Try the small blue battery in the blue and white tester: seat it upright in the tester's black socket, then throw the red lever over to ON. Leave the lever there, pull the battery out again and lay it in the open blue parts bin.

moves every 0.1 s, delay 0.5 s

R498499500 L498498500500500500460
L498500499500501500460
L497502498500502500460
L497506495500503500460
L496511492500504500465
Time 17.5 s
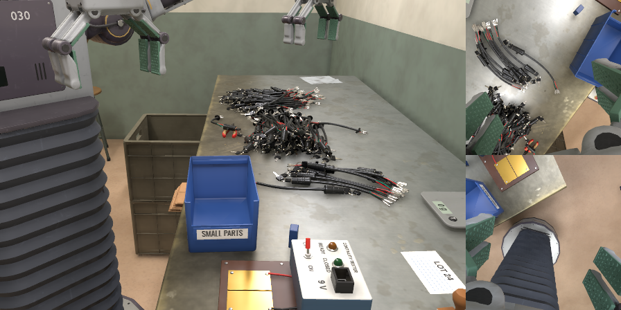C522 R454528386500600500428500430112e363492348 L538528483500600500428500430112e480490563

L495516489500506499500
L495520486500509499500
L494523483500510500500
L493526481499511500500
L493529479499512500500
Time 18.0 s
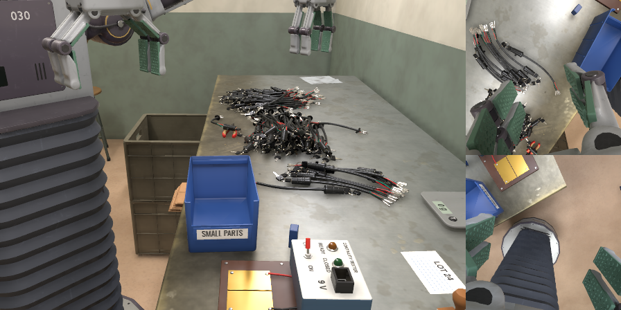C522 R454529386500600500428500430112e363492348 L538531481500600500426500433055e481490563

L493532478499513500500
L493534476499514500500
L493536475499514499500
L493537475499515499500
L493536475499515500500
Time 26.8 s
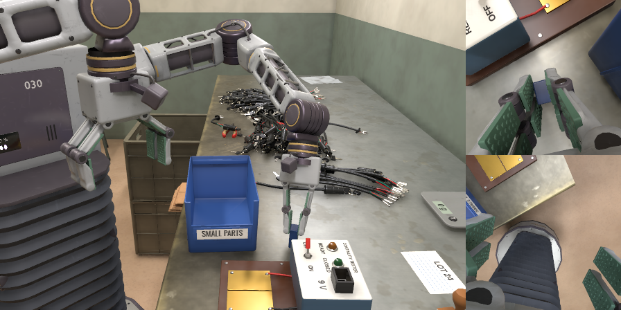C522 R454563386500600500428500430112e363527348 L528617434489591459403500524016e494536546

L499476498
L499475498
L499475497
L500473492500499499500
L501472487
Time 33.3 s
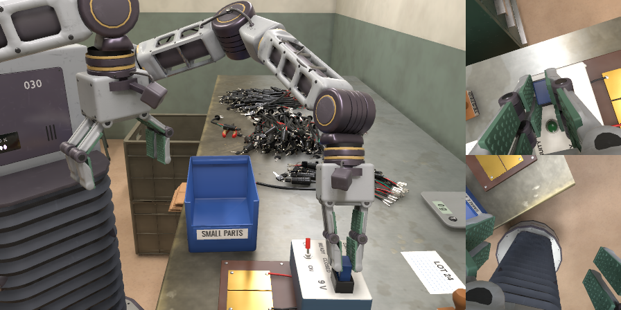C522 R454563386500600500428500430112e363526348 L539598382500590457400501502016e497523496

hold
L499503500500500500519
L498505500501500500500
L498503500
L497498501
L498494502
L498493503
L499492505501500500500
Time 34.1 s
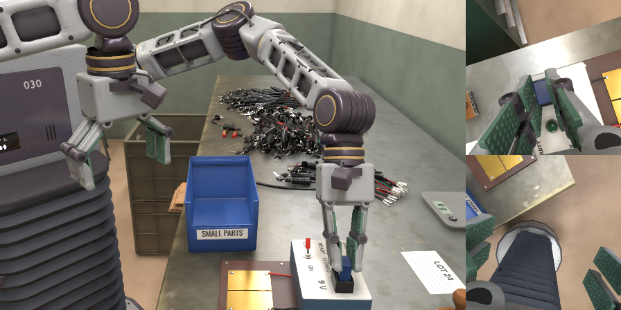C522 R454563386500600500428500430112e363527348 L539599382500591458400500502019e497523496

L499490506502500500500
L499489507502500500500
L499488508502500500500
L499487507502500500500
L499489506502500501500
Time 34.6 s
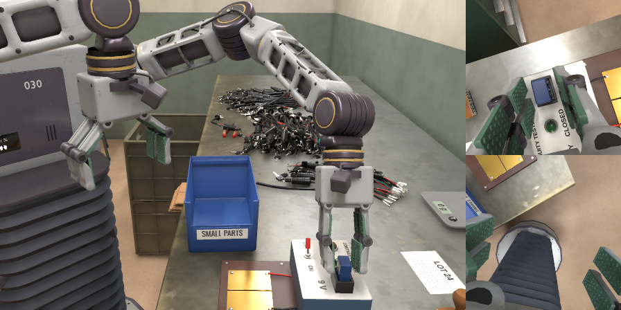C522 R454563386500600500428500430112e363526348 L539599383500591458400500502035e497523496

L499492505502500500500
L499494503
L498496501
hold
hold
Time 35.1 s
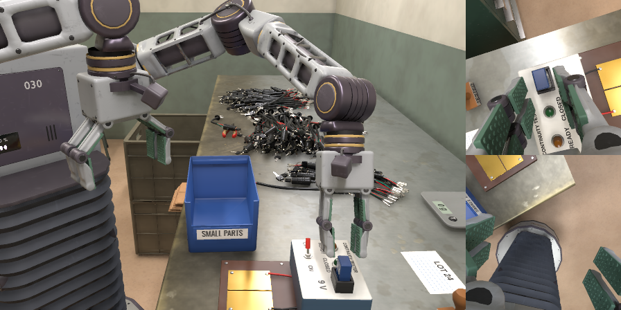C522 R454563386500600500428500430112e363526348 L539594387499592461400500502036e496520498

L495498509502500500464
L491499517505500500500
L489498522506500500500
L488498524507500500500
L489499524507500500500
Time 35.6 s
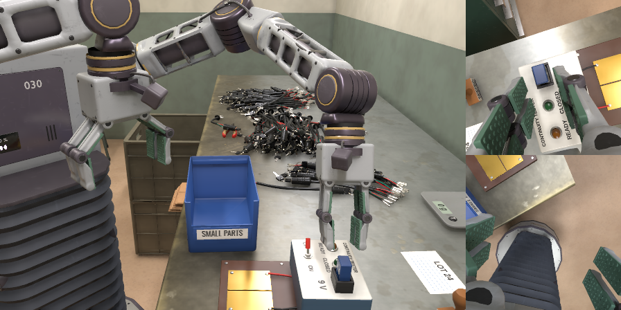C522 R454563386500600500428500430112e363526348 L539592388499593463400500502035e496519499

L489500524507500500500
L489500523507500500500
L490501521506500500500
L491501517504500500500
L493501514503500500500
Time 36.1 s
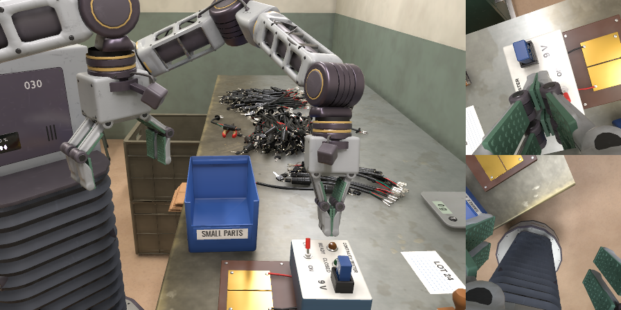C522 R454563386500600500428500430112e363526348 L535592398499596472400500502000e495516504

L494505511
L495508507
L496510505
L498512503
L498511501
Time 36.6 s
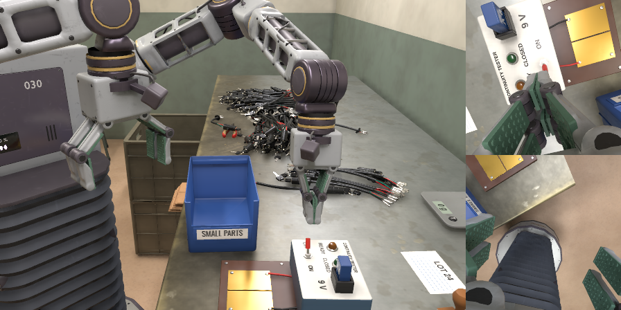C522 R454563386500600500428500430112e363527348 L530593409500598481400500502000e494513511

L498509501
L498506500
L499505500
L499502500
hold
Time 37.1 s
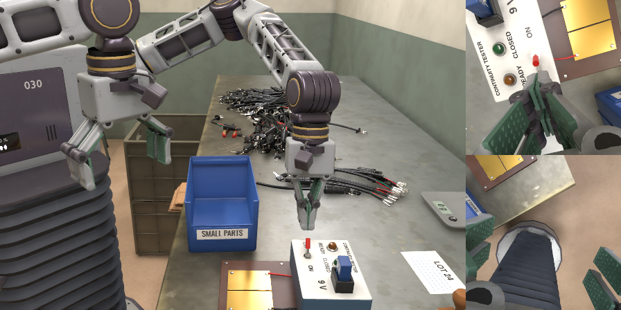C522 R454563386500600500428500430112e363527348 L529599412499598482400500502000e494514514

hold
hold
L498498498
L498499496
L498499496
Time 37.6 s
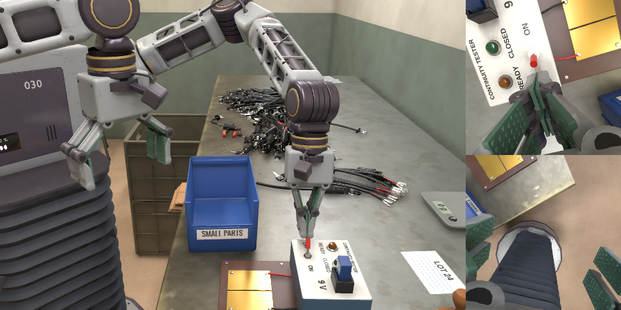C522 R454563386500600500428500430112e363527348 L529603412499598482400500502000e495516513

L499499496
L499499496
L498498496
L498498496
L498498495
L499498495
L499498495
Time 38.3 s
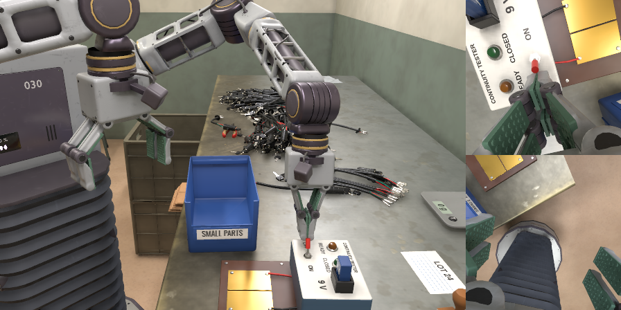C522 R454563386500600500428500430112e363527348 L529603411499598482400500502000e495516511

L499499496
L498498497
L498498497
L499498498
L499498498
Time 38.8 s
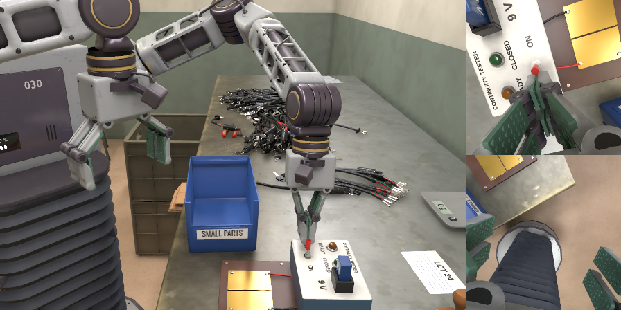C522 R454563386500600500428500430112e363527348 L529603408499598482400500502000e495516509

hold
L498499499
hold
hold
hold
